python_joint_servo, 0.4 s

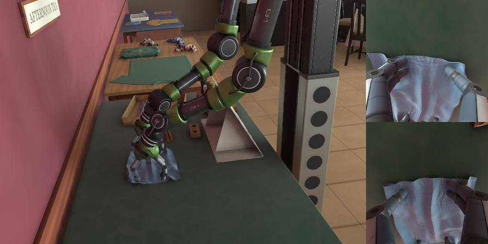R joints -18 7 59 -24 -30 -145, 511 -101 17, -1 0 -100, -100 0 1, 78, tips 0 -50 145, 12 45 146, -12 47 147. L joints -19 7 59 -25 -30 -143, 509 95 17, -1 0 -100, 100 1 -1, 75, tips 0 46 146, 12 -47 147, -12 -45 146. Torso joints 840. Base. Camera 454 1189 743, -7 -90 -42, -99 11 -7
right.servo_j([-0.322, 0.122, 1.029, -0.415, -0.526, -2.529])
right.gripper.move(0.078)
right.move_thumb(0.000, -0.050, 0.145)
right.move_index(0.012, 0.045, 0.146)
right.move_middle(-0.012, 0.047, 0.147)
left.servo_j([-0.335, 0.122, 1.030, -0.432, -0.531, -2.491])
left.gripper.move(0.075)
left.move_thumb(0.000, 0.046, 0.146)
left.move_index(0.012, -0.047, 0.147)
left.move_middle(-0.012, -0.045, 0.146)
torso.move(0.840)
base.move(0.000, 0.000, 0.000)

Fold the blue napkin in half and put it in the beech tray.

right.servo_j([-0.323, 0.121, 1.026, -0.418, -0.523, -2.525])
right.gripper.move(0.088)
right.move_index(0.012, 0.056, 0.146)
right.move_middle(-0.012, 0.052, 0.146)
left.servo_j([-0.335, 0.124, 1.021, -0.436, -0.521, -2.488])
left.gripper.move(0.073)
left.move_thumb(0.000, 0.047, 0.145)
left.move_index(0.012, -0.040, 0.147)
left.move_middle(-0.012, -0.046, 0.146)
